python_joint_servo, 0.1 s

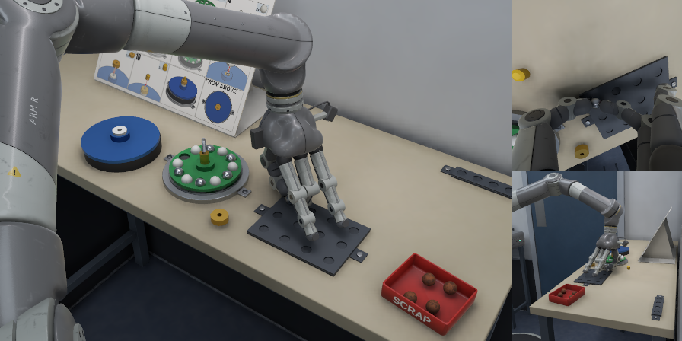R joints -51 67 -63 85 29 80 73, 650 106 17, -7 -16 -98, -41 -89 17, 12, tips 0 -20 158, 30 108 170, 0 15 160, -30 110 169. Torso joints 755. Camera -36 -309 701, 64 46 -61, 58 -81 0
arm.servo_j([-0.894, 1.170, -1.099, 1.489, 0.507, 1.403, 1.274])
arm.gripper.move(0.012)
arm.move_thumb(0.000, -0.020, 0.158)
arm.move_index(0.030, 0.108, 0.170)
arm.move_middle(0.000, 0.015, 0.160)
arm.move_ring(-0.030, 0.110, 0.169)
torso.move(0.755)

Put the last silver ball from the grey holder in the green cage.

arm.servo_j([-0.896, 1.164, -1.101, 1.489, 0.501, 1.408, 1.273])
arm.gripper.move(0.000)
arm.move_thumb(0.000, -0.014, 0.155)
arm.move_index(0.030, 0.110, 0.169)
arm.move_middle(0.000, 0.006, 0.156)
